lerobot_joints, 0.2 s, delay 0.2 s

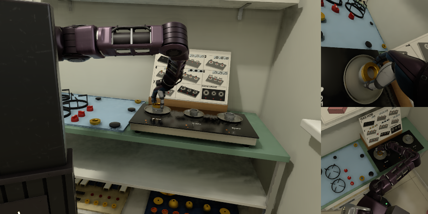R joints 71 119 -104 99 132 -32 -60, 235 -527 95, -1 1 -100, 98 19 -1, 51, tips 13 7 105, 20 71 105, 5 71 105, -9 36 47, -18 35 43. Torso joints 715. Base. Camera -664 -162 417, 87 -37 -33, -37 -93 6
{"j1.pos": 71.4, "j2.pos": 119.0, "j3.pos": -104.4, "j4.pos": 99.4, "j5.pos": 132.4, "j6.pos": -32.5, "j7.pos": -60.4, "grip.pos": 64, "thumb_x.pos": 12.9, "thumb_y.pos": 6.9, "thumb_z.pos": 104.6, "index_x.pos": 19.7, "index_y.pos": 70.8, "index_z.pos": 104.8, "middle_x.pos": 4.9, "middle_y.pos": 70.9, "middle_z.pos": 105.2, "ring_x.pos": -8.6, "ring_y.pos": 36.0, "ring_z.pos": 46.9, "little_x.pos": -18.3, "little_y.pos": 35.0, "little_z.pos": 42.7, "t1.pos": 715.3, "forward.pos": 0.0, "left.pos": 0.0, "turn_left.pos": 0.0}

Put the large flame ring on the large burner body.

{"j1.pos": 71.4, "j2.pos": 119.1, "j3.pos": -104.6, "j4.pos": 99.6, "j5.pos": 132.3, "j6.pos": -32.1, "j7.pos": -60.5, "grip.pos": 81, "thumb_x.pos": 12.7, "thumb_y.pos": -1.7, "thumb_z.pos": 104.6, "index_x.pos": 19.7, "index_y.pos": 80.2, "index_z.pos": 105.3, "middle_x.pos": 4.7, "middle_y.pos": 80.0, "middle_z.pos": 105.3, "ring_x.pos": -8.7, "ring_y.pos": 36.0, "ring_z.pos": 47.9, "little_x.pos": -18.3, "little_y.pos": 35.0, "little_z.pos": 43.7, "t1.pos": 715.3, "forward.pos": 0.0, "left.pos": 0.0, "turn_left.pos": 0.0}
